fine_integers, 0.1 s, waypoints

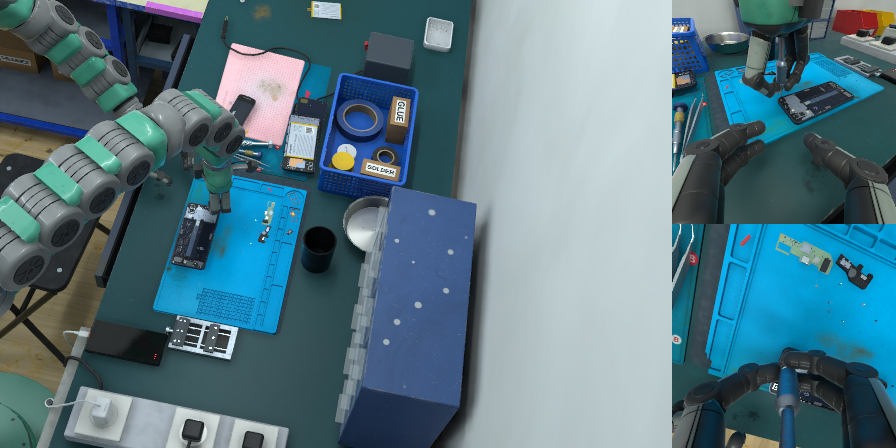R 678 194 39, -1 0 -100, -5 -100 0, 2, tips 0 -11 129, 12 8 130, -12 9 131. L 611 279 51, 47 -72 -52, -84 -54 0, 40, tips 0 29 145, 12 -28 146, -12 -28 147. Camera 455 -762 1531, 26 48 -84, 95 -29 13
67831,19362,3917,31388,-714,-97,167,0,-1057,12940,1152,770,13034,-1151,870,13111,61082,27936,5131,20968,-11453,11890,3980,0,2899,14515,1152,-2793,14648,-1151,-2788,14660

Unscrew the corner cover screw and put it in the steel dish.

67625,19148,3584,30720,6599,-92,0,0,-934,12766,1152,651,12922,-1152,587,12967,61071,27920,5158,20967,-11453,11890,3998,0,2910,14512,1151,-2805,14642,-1152,-2799,14654
